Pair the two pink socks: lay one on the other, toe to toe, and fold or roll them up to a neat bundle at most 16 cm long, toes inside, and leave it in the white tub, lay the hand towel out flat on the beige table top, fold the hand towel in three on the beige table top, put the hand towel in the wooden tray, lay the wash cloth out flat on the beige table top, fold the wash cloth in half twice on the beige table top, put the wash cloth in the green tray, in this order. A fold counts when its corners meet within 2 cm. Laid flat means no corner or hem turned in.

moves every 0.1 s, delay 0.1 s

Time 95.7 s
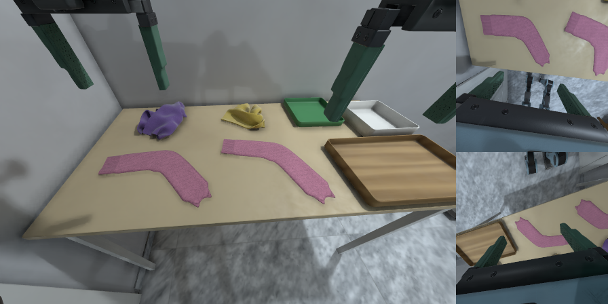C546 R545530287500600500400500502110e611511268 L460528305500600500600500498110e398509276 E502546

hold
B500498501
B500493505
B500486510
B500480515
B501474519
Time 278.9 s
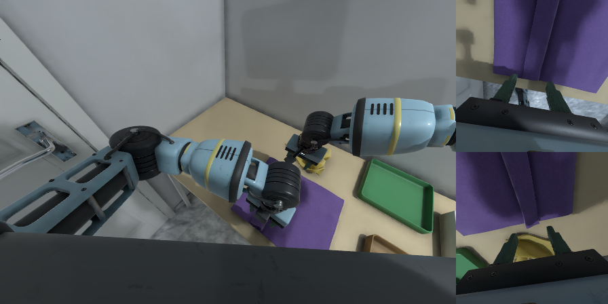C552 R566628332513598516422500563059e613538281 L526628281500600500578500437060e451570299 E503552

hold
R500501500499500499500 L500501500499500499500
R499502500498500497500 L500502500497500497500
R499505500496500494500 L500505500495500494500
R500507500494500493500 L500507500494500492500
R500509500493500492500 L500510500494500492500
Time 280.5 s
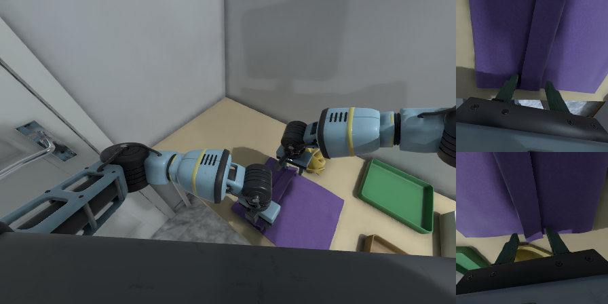C552 R567640331529596504424521562052e601545289 L526640281517598487576479439052e441581296 E503552

R503501498500500500494 L503500498500500500495
R502500498 L503500498
R502499498500500500497 L503499497500500501496
R502498498500500501500 L503498497
R503497498501500502494 L503498497501500501495
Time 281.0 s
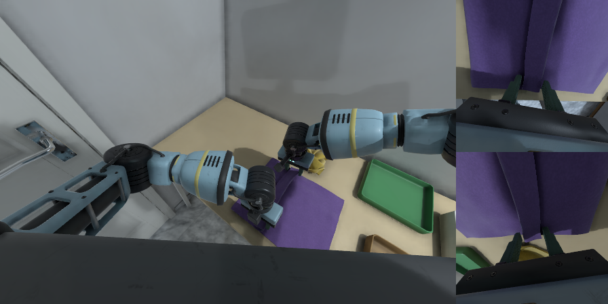C552 R568640330529596504424521562043e602545288 L528640280516598487576479439043e442581296 E503552

R502496498 L503497498502500502500
R502495498502500502496 L503495498502500502495
R502494498502500503500 L502495499502500502500
R502495498502500503500 L502495498502500503500
R501497499502500502500
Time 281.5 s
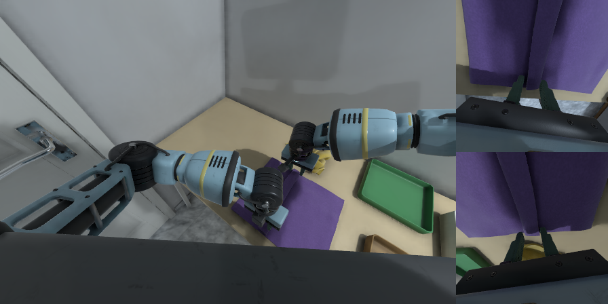C552 R569638329525597506423516562033e607543285 L529638279513599490577483438033e446579296 E503552

L500499500501500501500
R500500500
L500500500500500500504
hold
hold
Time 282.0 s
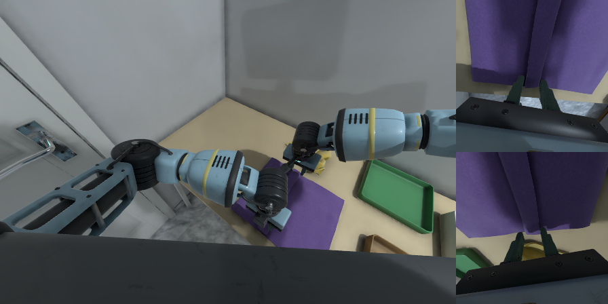C552 R569637328524597508423514562033e608543284 L529637279511599491577486438035e447578297 E503552

L501500499500500500497
R501500499
hold
hold
hold
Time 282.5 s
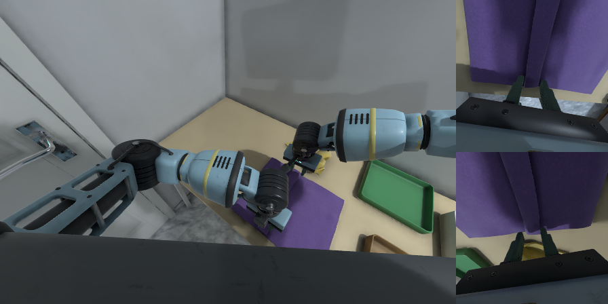C552 R570637328524597508423514562033e609543284 L530637279511599491577486438034e448578297 E503552

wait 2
R499504500502500502504 L500503499502500502504
R499507500504500505500 L500506499504500505500
R500508499505500507500e516512489 L500508500505500507500
R500507500506500508494 L501508500506500508494
R501506499505500506500 L501506499506500506500
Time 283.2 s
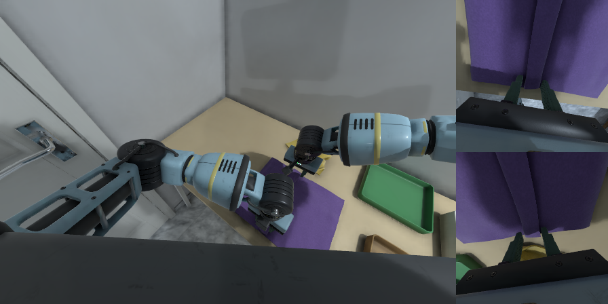C552 R569640328516598514422504563037e614547280 L529640278503600497578496437038e454578296 E503552

R500503500504500504488 L501503499504500504493
R501502500502500502500 L501502499
R502501500501500501492 L501500499501500501490
R502501499 L501500499500500500490
R502501498500500500493 L502500499500500500495
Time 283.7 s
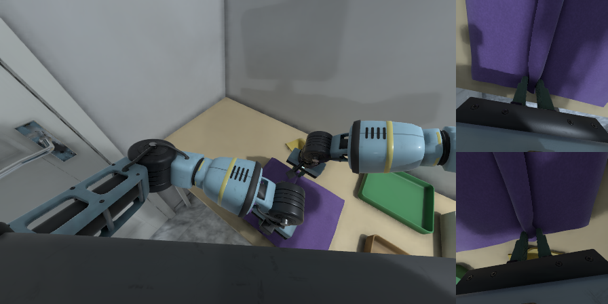C552 R570641328511598519422496563017e617547278 L530641277497600502578504437016e457577295 E503552

R502500499
R501500500500500500495 L501500500500500500494
R500501500500500500495 L500500501500500500494
L499500501500500500495
L498500501500500500495
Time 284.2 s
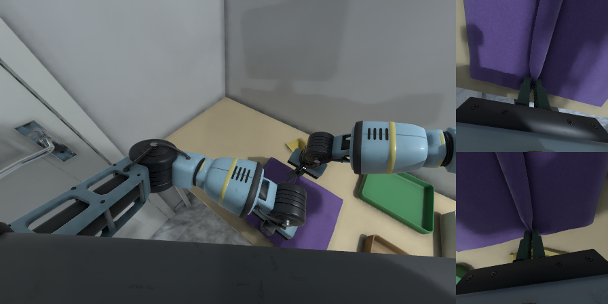C552 R571641327511598519422497563004e617547277 L531641277497600502578503438009e458577295 E503552

L499500500
R499500501500500500490
hold
hold
hold
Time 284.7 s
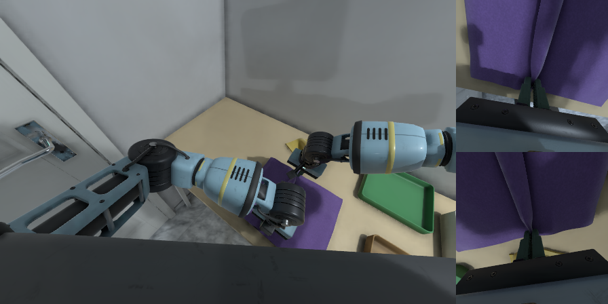C552 R570641327511598518422497563004e617547278 L530641277497600502578503438007e457577295 E503552

R499498500 L499498501
R498493501 L499494502
R497487503501500501500 L498488503501501501500
R496482505 L496482503
R493478506500499501500 L493478506
R489475509 L489477510500500501500e489491506
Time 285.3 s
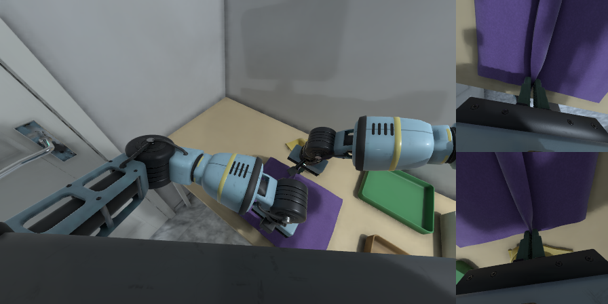C552 R569636328510598519423495563004e618545277 L529636278497600503578504437007e457574296 E503552

R484474513 L485474513
R480473516 L481473516
R475473520 L476475520
R472478522 L473481522
R471487522 L472488522
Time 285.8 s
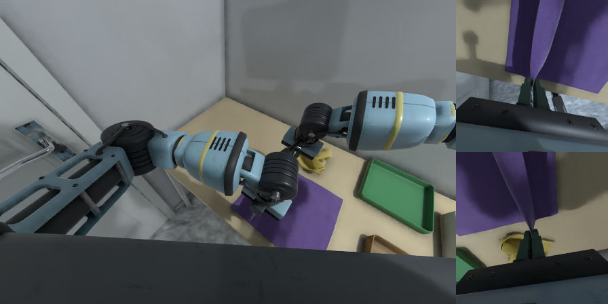C552 R558620337509598519422495563004e608538284 L519621287496600503578505437007e443565301 E503552

R472495522 L472495521
R475499520500500499500 L474499520499500499500
R478500519499500498500 L477502518498500498500
R481502516499500498500 L480504515498500498500
R484504513499500498500e476502510 L485505512499500498500
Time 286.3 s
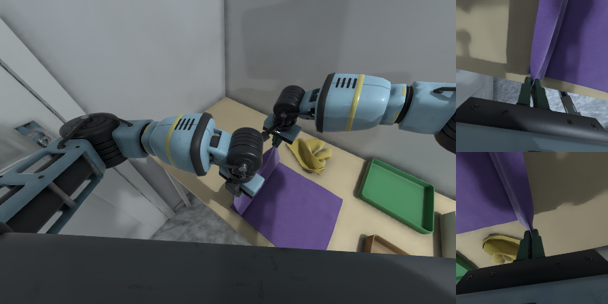C552 R545618347511598518422497563004e596539291 L506619297498600501578503437007e430564302 E503552

R489503509 L490504509
R494502505 L494502506499500499500
R500501501 L499500502
R504502498 L503500498500500501500
R508501495 L507500495501500501500
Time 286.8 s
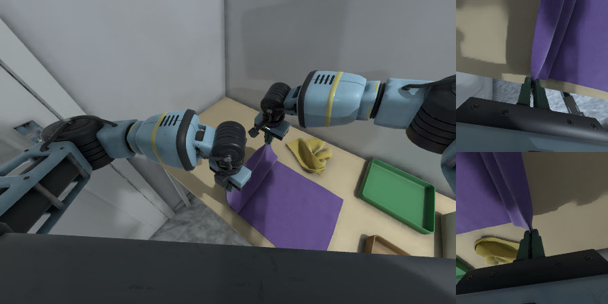C552 R540619351513598517422499563004e588540294 L501620301500600499578499437007e423565300 E503552

R511500492501500501500 L510499492501500501500
R513499489501500502500 L513499489502500502500
R515499487501499502500 L515499488502500502500
R519500486502500502500 L516499487502500502500
R521501485502500503500 L517500486502500503500
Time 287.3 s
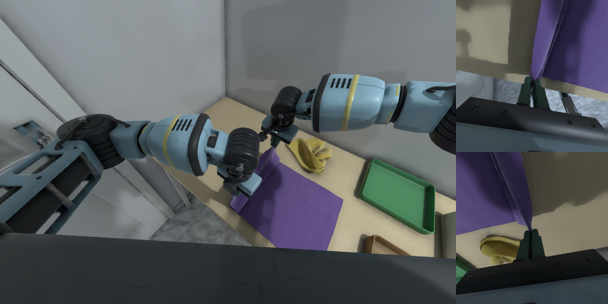C552 R546619346511598519422497563004e597539290 L506619297498600502578503437007e431564301 E503552

R521503484502500504500 L518502485503500504500
R520507484503500504500 L519505484503500504500
R519513484503500504500 L519512484503500504500
R518519485503500504500 L518518485503500504500
R516521488503500504500e519509485 L515521488503500503500
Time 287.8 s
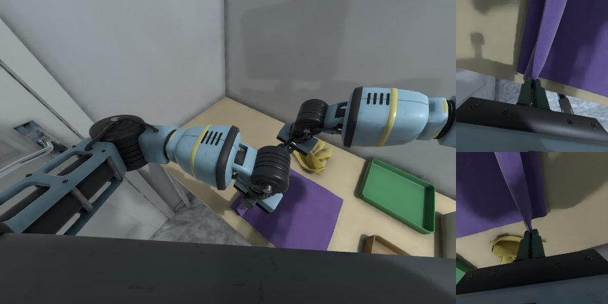C552 R558623337504597524423488563004e614541280 L517623288490599508578513438008e449566300 E503552

R513521491503499504500 L512521490503501503500
R509520494503500503500 L509520492502501502500
R507520494502500502500 L506518495502500502500
R505517497502500502500 L504515497
R503515498 L503513497501500501500
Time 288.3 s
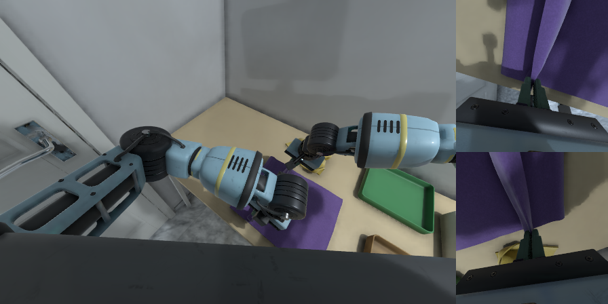C552 R564633333499596528424481562004e619546276 L522634284485598512577519439008e457570298 E503552

R501510499501500501500 L502510498
R500506498 L501507499
R500502499
hold
hold
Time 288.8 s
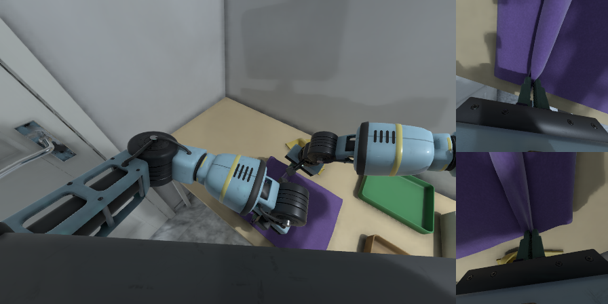C552 R565638332497596529424479562004e620549275 L523638283484598513576520439008e459572296 E503552

L499501500
hold
hold
R500499501
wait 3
R499499501 L500499500
R498497501500500500500 L499496500
R497492501499500499500 L498492501499500499500
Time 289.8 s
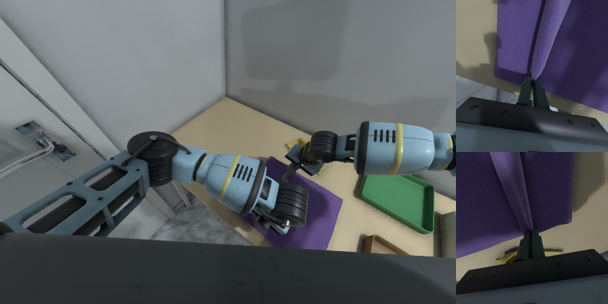C552 R564638333497596529424479561004e620549275 L523638283484598513576520439008e459572296 E503552

R496488502 L497488502
R493484503499500498500 L495484503498500498500
R491482505498500497500e490487509 L494482504498500498500
R489480508497500497500 L492481506498500497500
R487479511497500497500 L489480507497501497500
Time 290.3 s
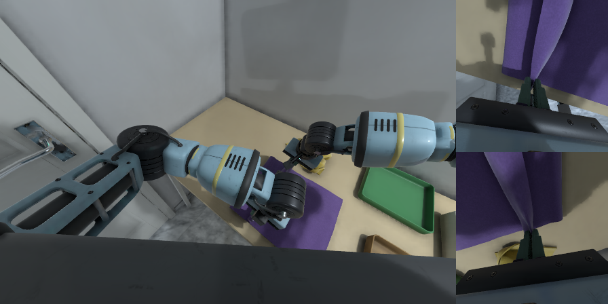C552 R561631334501596527423483562004e617544278 L521631284487599511577517439008e454569299 E503552

R485480513497500497500 L486481510497500496500
R483481514497500496500 L485482511497500496500
R481483516497500496500 L483483514496500496500
R480484517497500496500 L482484516496500496500
R480487517497500496500 L481487517497500497500e470498501
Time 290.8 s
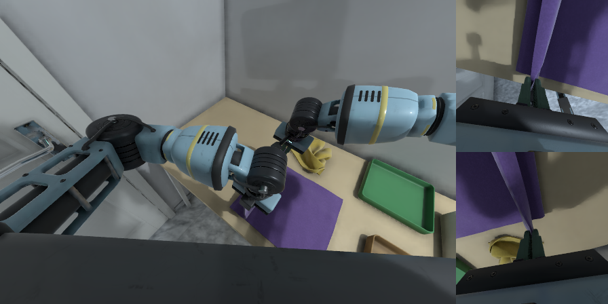C552 R553620341507597521423492563004e606539285 L514620290494600505578507438008e441564302 E503552

R479490517497500496500 L480490518497500497500
R478496517497499496500 L479495518497500497500
R477501518497500496500 L479500518497500497500
R476504519498500496500 L479504518497500497500
R475506520498500497500 L478506518498500497500
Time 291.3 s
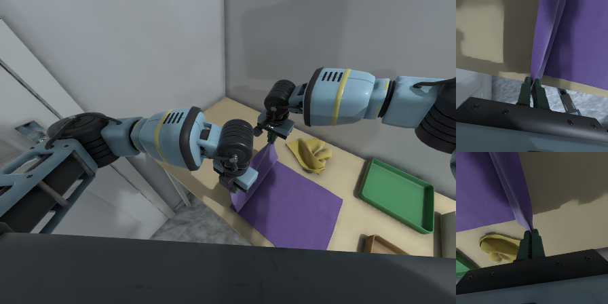C552 R540617352515598515422502563004e584540295 L501617300502600498578498438007e422564301 E503552

R476508520498500497500 L478508517498500497500
R478510519498500497500 L480511517498500497500
R481513517498500497500 L480514517498500497500
R483515514499500497500 L482515515498500498500
R485517512499499497500 L485515511498500498500
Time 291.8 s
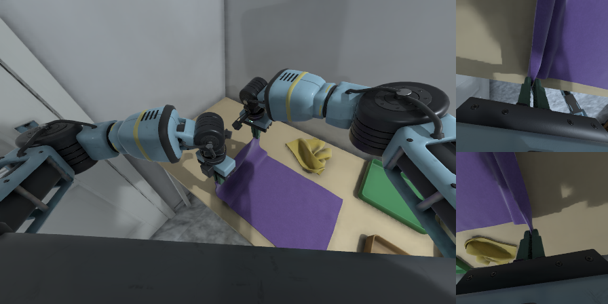C552 R528621361519598511423508563004e566547298 L491622309507600494578491438007e411566297 E503552

R487517510499499497500 L488515507499501498500
R490515508499500498500 L491514506499500498500
R493511507499500498500 L493512504499500499500
R495508505 L496508503499500499500
R497504502 L497504502
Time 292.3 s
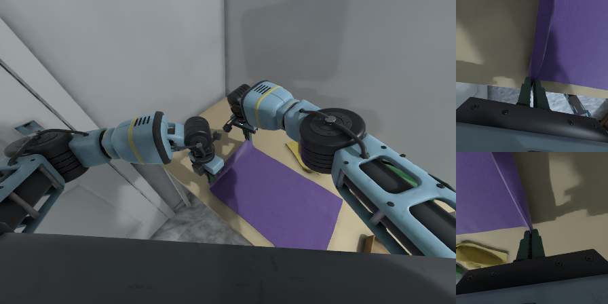C552 R522630366523597508423513562004e544558295 L485629313510599491577486438007e406570294 E503552

hold
hold
hold
hold
R502500500 L502500499
R504499498 L504500498501500501500
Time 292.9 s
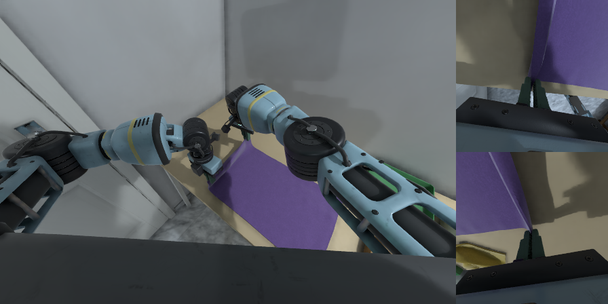C552 R521631367523597508423513562004e540560294 L484630314511599491577486438007e405570294 E503552

R507497495501500501500 L506499496502500502500
R510496492502500502500 L508497494502500502500
R514496489502500504500 L511497491502500503500
R517496487502500504500 L514498488503501504500
R520496485503500505500 L516498486504501505500
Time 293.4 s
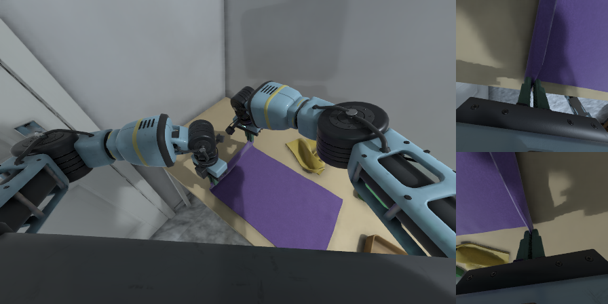C552 R525629364521597511422510562004e557554298 L488630311508600494578490438007e409570295 E503552

R521498482504500505500e549482497 L516497486504500505500
R521498481504500505500 L517498487504500505500
R520498481503500506500 L516500487504500505500
R520498483504501506500 L516499488504500505500
R521501483504501505500 L517501487504500506500
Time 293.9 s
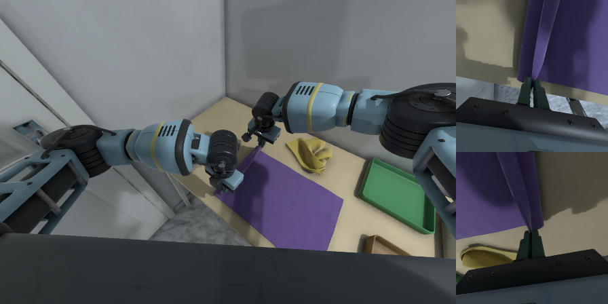C552 R536627354512598518422498562004e583545295 L497628303498600501578502437008e421569299 E503552

R522504483504500506500 L518504486505500506500
R522506483504499506500 L518506487505500505500
R521508483504500505500 L517507487504500505500
R520509483504500505500 L517508486504500505500
R521510482504500505500 L518508485503500505500
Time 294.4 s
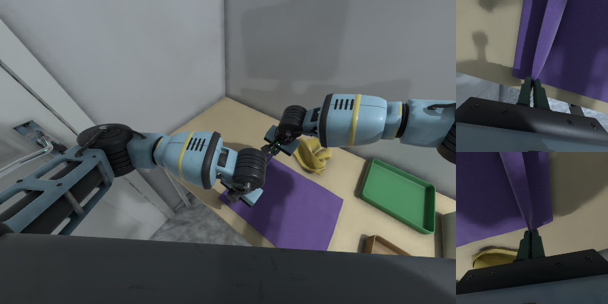C552 R548630345502597525423485562004e602544288 L506630296488599510577515438008e436570300 E503552

R522509483503500505500 L519508485503501504500
R522508484503500504500 L518509486503501503500
R520508484502500503500e521501482 L516509487502500502500
R516507487502500502500 L513508489
R513505491 L511506491501500501500
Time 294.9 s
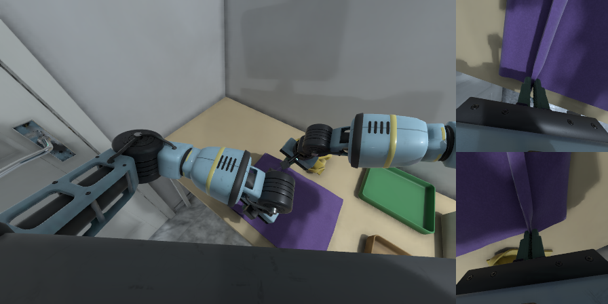C552 R560635335495595531424476561004e617546278 L516635289481597515576525439008e452573298 E503552

R509506493 L507505493
R506503496 L505502496
R503502498500500501500
hold
hold
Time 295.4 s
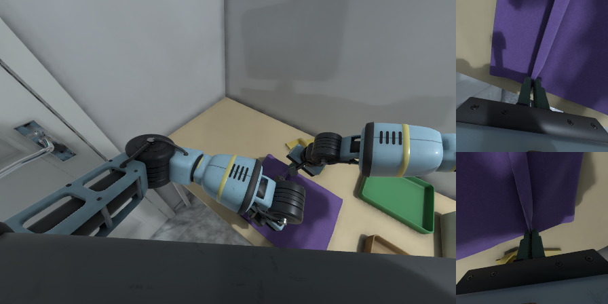C552 R564637332493595532425474561004e621547274 L520638286480597516575526440008e457574296 E503552

hold
R499500500501500501500 L501500498
R499500500502500502500 L502500497
R500501500503500503500 L504500495
R500502500504500504500 L506500494
R500501500504500505500 L508501493
